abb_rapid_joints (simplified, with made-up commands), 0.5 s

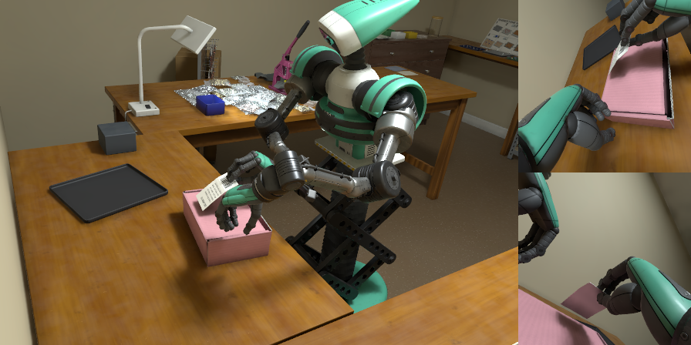R joints 65 -17 -87 67 -50 -93 87, 562 193 977, 91 -18 -38, 39 -2 92, 0, tips 15 43 124, 23 53 125, 6 54 124, -10 43 56, -22 42 51. L joints 66 39 -16 60 75 -95 -58, 613 354 946, 2 -5 -100, -50 87 -5, 20, tips 15 -29 124, 21 -64 126, 4 -64 126, -12 -65 122, -27 -67 109. Torso joints 212. Base. Camera 1005 1116 1525, -44 -78 -46, -89 45 8
T_ROB_R: MoveAbsJ [65.1,-17.0,-86.5,67.3,-49.9,-92.9,86.9], v10, fine, tool0;
T_ROB_R: g_MoveTo 0.0;
T_ROB_R: Set_thumb [14.9,42.6,123.7];
T_ROB_R: Set_index [23.1,53.4,124.7];
T_ROB_R: Set_middle [5.9,53.6,124.5];
T_ROB_R: Set_ring [-10.3,43.2,56.0];
T_ROB_R: Set_little [-21.9,41.7,51.2];
T_ROB_L: MoveAbsJ [65.9,39.2,-15.7,60.4,74.9,-95.4,-58.5], v10, fine, tool0;
T_ROB_L: g_MoveTo 20.4;
T_ROB_L: Set_thumb [14.7,-29.0,124.4];
T_ROB_L: Set_index [21.2,-64.3,125.5];
T_ROB_L: Set_middle [4.3,-64.4,125.5];
T_ROB_L: Set_ring [-12.3,-65.2,121.5];
T_ROB_L: Set_little [-27.3,-67.5,109.3];
Set_torso [212.0];
Set_base [0.0,0.0,0.0];

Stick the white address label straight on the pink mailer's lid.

T_ROB_R: MoveAbsJ [62.2,-17.7,-87.3,64.9,-50.3,-92.4,89.2], v80, fine, tool0;
T_ROB_R: Set_thumb [16.2,53.0,119.7];
T_ROB_R: Set_index [22.1,47.2,122.3];
T_ROB_R: Set_middle [5.9,47.4,122.1];
T_ROB_R: Set_ring [-10.7,42.8,55.5];
T_ROB_R: Set_little [-21.3,41.3,51.6];
T_ROB_L: g_MoveTo 20.7;
T_ROB_L: Set_thumb [14.7,-28.7,124.3];
T_ROB_L: Set_index [21.1,-64.4,125.2];
T_ROB_L: Set_middle [4.3,-64.6,125.7];
T_ROB_L: Set_ring [-12.3,-65.0,121.5];
T_ROB_L: Set_little [-27.4,-67.3,109.3];
